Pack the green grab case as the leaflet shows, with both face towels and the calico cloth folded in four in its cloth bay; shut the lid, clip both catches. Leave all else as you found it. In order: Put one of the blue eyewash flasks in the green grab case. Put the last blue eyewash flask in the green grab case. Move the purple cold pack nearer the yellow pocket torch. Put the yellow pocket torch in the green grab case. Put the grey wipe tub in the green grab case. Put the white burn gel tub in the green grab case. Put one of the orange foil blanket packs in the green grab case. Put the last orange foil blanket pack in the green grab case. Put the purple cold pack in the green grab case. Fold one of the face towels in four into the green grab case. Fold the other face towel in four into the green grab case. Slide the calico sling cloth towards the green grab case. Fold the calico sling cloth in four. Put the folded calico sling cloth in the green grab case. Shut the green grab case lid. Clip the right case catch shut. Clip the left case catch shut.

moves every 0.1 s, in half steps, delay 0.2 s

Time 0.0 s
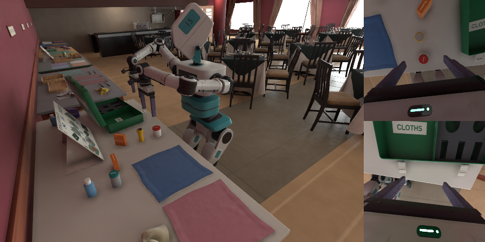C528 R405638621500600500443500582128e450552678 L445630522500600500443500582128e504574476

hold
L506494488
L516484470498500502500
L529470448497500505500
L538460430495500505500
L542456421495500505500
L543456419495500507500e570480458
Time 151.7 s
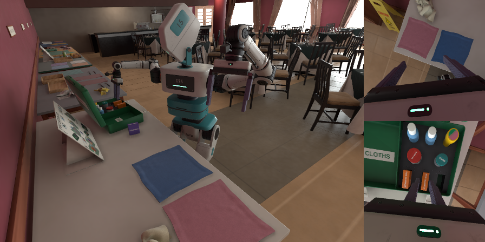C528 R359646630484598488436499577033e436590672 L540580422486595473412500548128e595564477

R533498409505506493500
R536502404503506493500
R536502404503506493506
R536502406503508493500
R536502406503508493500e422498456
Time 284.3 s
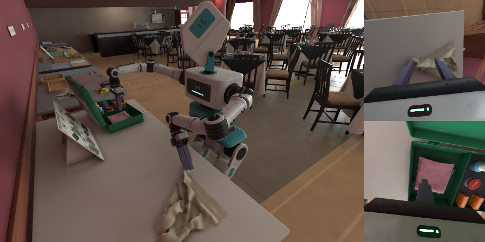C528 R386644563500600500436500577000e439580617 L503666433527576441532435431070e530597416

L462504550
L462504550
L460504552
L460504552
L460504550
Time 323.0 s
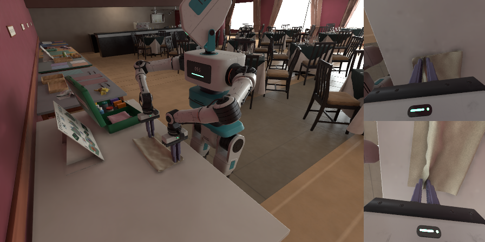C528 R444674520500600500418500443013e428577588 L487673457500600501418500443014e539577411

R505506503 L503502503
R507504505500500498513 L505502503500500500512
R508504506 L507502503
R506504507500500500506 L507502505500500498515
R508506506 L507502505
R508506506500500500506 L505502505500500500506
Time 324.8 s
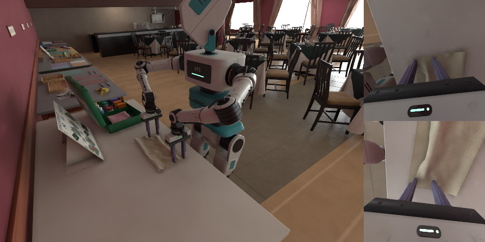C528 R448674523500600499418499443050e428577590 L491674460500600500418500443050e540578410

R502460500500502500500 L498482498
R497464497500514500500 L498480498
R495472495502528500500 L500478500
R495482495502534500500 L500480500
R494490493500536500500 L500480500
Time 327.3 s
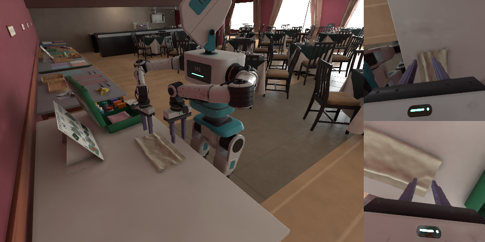C528 R441661516500600500431500573050e428575588 L492638455500600500418500443050e549560406

R498500498500510500500 L501490496
hold
R500500500
hold
R500504500
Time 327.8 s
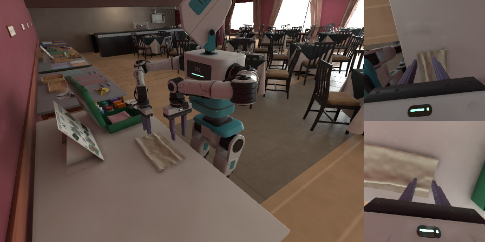C528 R440661515500600500443500582050e428576587 L492633453500600500418500443050e550557406

R500522502
R502542502
R502552500e502520489
R500550500e502518489
R500530500e501510496
hold
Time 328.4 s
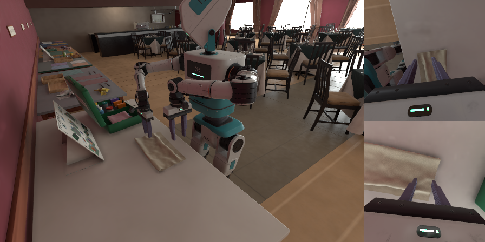C528 R440669515501600500443500582050e428579586 L492633454500600500418500443050e550557406

hold
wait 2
R500502500
hold
R500504500
hold
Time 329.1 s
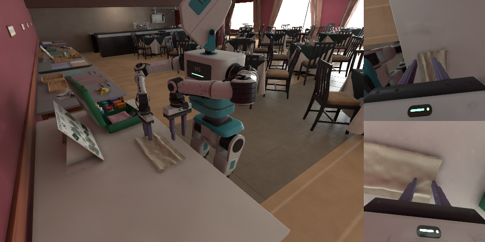C528 R440673515500600500443500582050e428580585 L492633454500600500418500443050e550557406

hold
R500502500500500500494
hold
R500502500500500500493
R500502500
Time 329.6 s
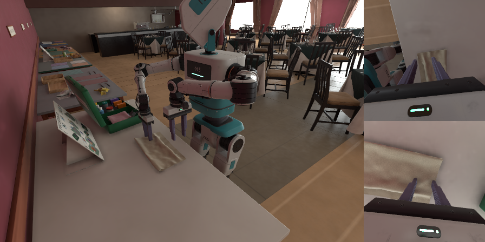C528 R440673515500600500443500582050e428581585 L492633454500600500418500443050e550557406

hold
R500504500
R500504500500500500494
hold
hold
hold
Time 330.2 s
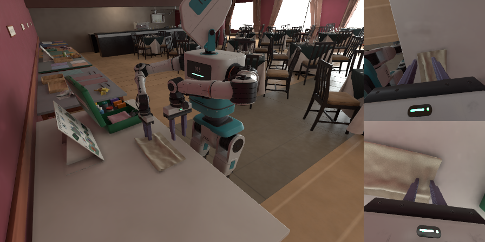C528 R440674515500600500443500582037e428581585 L492633454500600500418500443050e550557406

R502504500500500498494
hold
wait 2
R500502500498500500494
hold
R500504502
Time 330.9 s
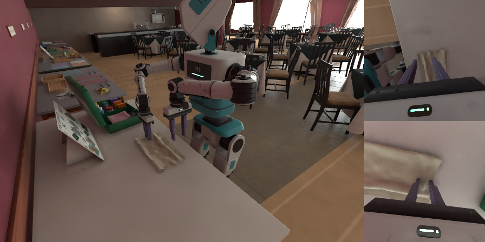C528 R440674515500600500443500582032e428581585 L492633454500600500418500443050e550557406

hold
R502504500500500500494
hold
hold
hold
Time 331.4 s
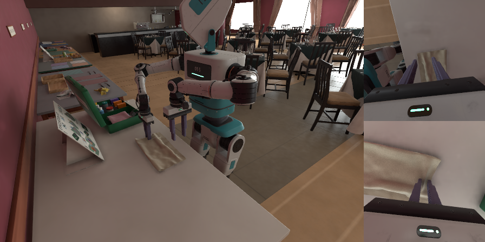C528 R440674515500600499443500582020e428581585 L492633454500600500418500443050e550557406

R500504500500500498494
hold
hold
hold
R500504500500500500493
R500504500500500500493
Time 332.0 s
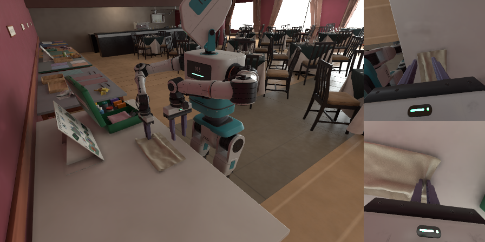C528 R440674515500600499443501582014e428581585 L492633454500600500418500443050e550557406

R500504502500500500495
hold
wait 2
R500506502
hold
R500504502
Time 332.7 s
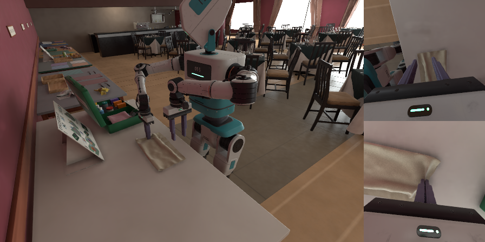C528 R440674515500600499443501582002e428581585 L492633454500600500418500443050e550557406

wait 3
R498498502
R497492505
R494484508
R492476508
R492474508
R491474506
R491474506
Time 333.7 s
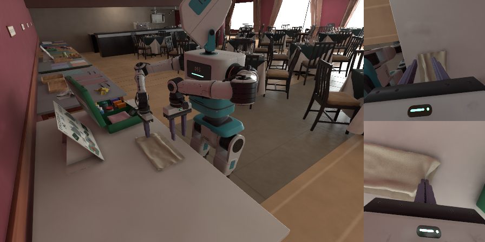C528 R439670516500600499443501582002e428579587 L492633454500600500418500443050e550557406

R492476508
R494482508
R495486503
hold
hold
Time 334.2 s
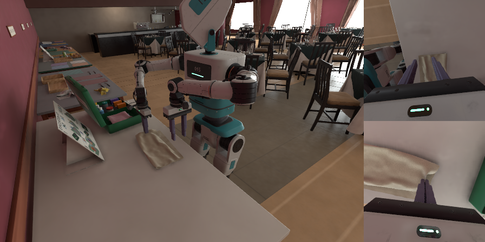C528 R437664518500600499443501582002e428576591 L492633454500600500418500443050e550557406

R500500500
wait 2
R503506497500502500500
R505514495
R506520492500504500500
R510524492500504500500
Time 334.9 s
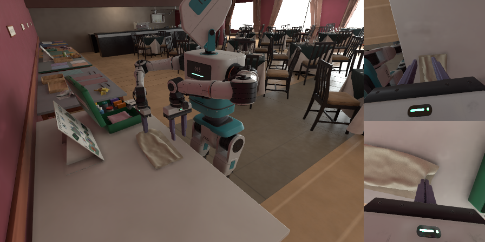C528 R437664518500600500444500583002e428576591 L492633454500600500418500443050e550557406

R512526491500504500500
R510526490500506500500
R508520490
R505514495500502500500
R502508498
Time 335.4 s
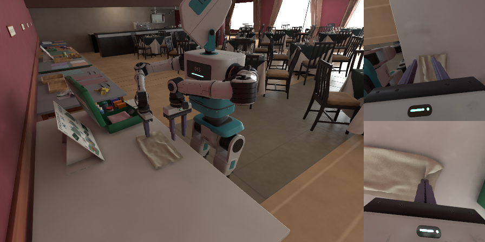C528 R439670516500600500447500585002e428580587 L492633454500600500418500443050e550557406

hold
hold
hold
hold
R498500502500500500510
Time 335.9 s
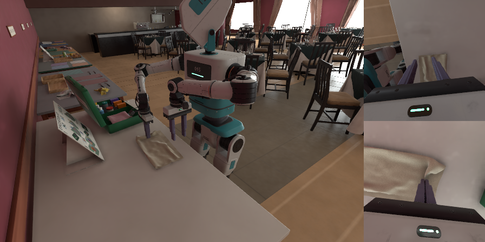C528 R440672515500600500448500585002e428581586 L492633454500600500418500443050e550557406

R499500504500500500514
R497500505
R495500505500500500520
R495500507
R497500507500500500510
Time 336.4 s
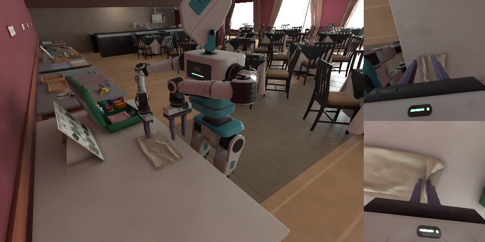C528 R439672516500600500448500585026e428581586 L492633454500600500418500443050e550557406

R497500507
R495500507500500500510
R495500505
R497500505500500500505
R497500505
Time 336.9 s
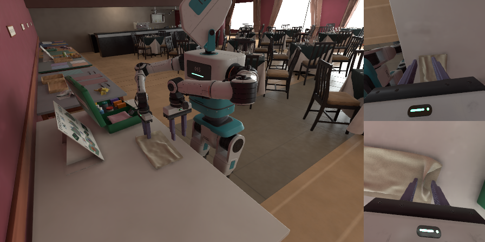C528 R438672518500600500448500585047e429580588 L492633454500600500418500443050e550557406

hold
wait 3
R500502500
hold
R500504502
hold
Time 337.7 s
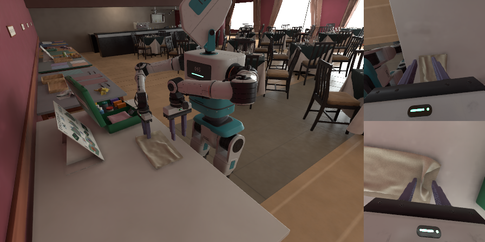C528 R438672519500600500448500585052e429580589 L492633454500600500418500443050e550557406

R500502500
R500502500
R500504500
R500504498500500500495
R502502498
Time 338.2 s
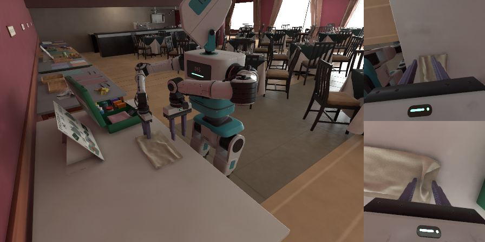C528 R438672519500600500448500585052e429581589 L492633454500600500418500443050e550557406

R503502495500500500490
R505500495
R505500495500500500493
R503500495
R503502495500500500495
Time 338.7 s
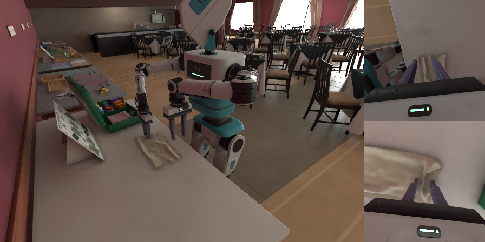C528 R438673518500600500448500585042e429581588 L492633454500600500418500443050e550557406

R503504495
R503504495500500500495
R503502495
R503502495500500500494
R503504495
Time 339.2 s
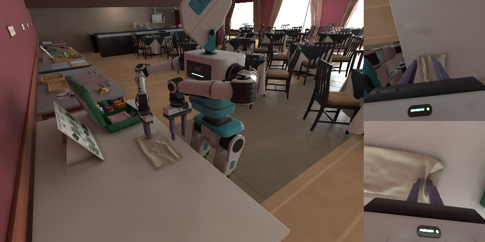C528 R439674517500600500448500585026e429582587 L492633454500600500418500443050e550557406

R503506495500500500495
R505506495
R503506497500500500496
R503506497
R505506497502500500494
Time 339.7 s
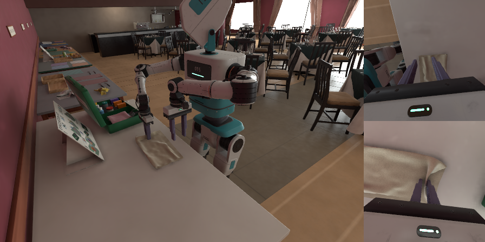C528 R440674515500600500448500585015e428582585 L492633454500600500418500443050e550557406

R505506495502500500494
R505506495
hold
R502504502
hold
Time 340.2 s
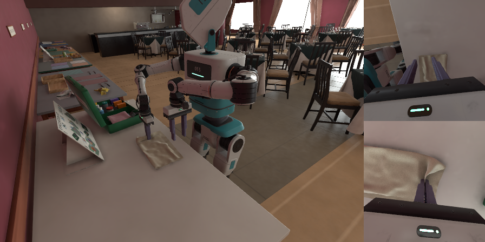C528 R441674514500600500448500585003e428582584 L492633454500600500418500443050e550557406

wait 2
R500502502
R500498502500500498505
R498496502
R498494502498500500512
R497496505
R495498507500500498514
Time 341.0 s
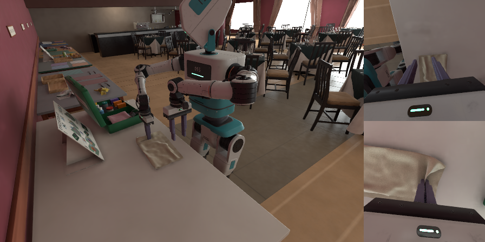C528 R441673514501600500448500585003e428582585 L492633454500600500418500443050e550557406

R495500505500500498500
R495500505498500498509
R497500505
R497500507498500498510
R495500507
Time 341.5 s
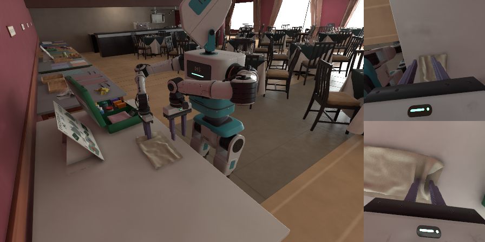C528 R440673516501600499448502585034e429582587 L492633453500600500418500443050e550557406

R495500505498500500504
R497500503
R498500502500500498500
R498500502
hold
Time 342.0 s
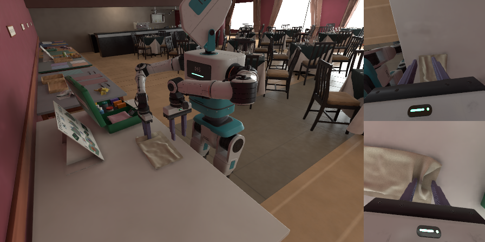C528 R439673517502600497448504585048e429582590 L492633454500600500418500443050e550557406

R500500500
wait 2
R500504500
R500506500
R500506500
R500504500
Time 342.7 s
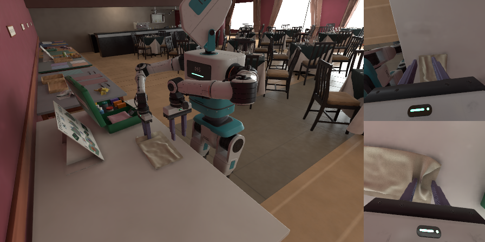C528 R439673517503600497448504585048e429582590 L492633454500600500418500443050e550557406

R500506500
hold
hold
R500506500500500500495
R502506498
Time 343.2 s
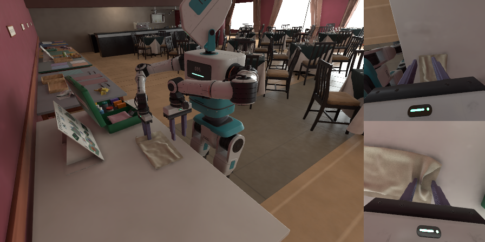C528 R439674517502600497448504585048e429582590 L492633454500600500418500443050e550557406

R503506497498500498490
R505506495
R505506495498500498496
R505506495
R505506495498500498495
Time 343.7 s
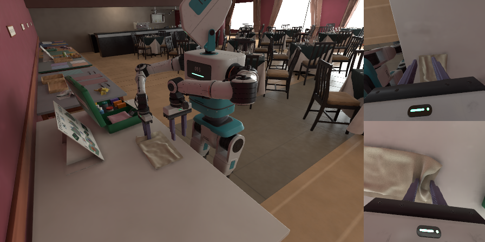C528 R439674516502600497448504585034e429582589 L492633454500600500418500443050e550557406

R505508497
R507508496500500498495
R507508494
R507508494497500497496
R507508494
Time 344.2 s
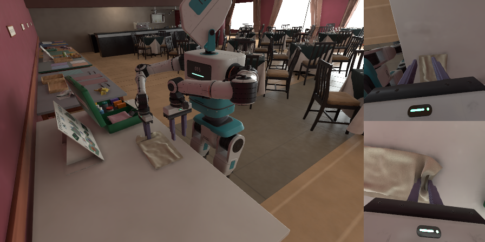C528 R440674515502600497448504585025e429583589 L492633454500600500418500443050e550557406

R507508496498500498495
R507508496
R505508497500500498495
R505508497499500496500
R505508497499500496494
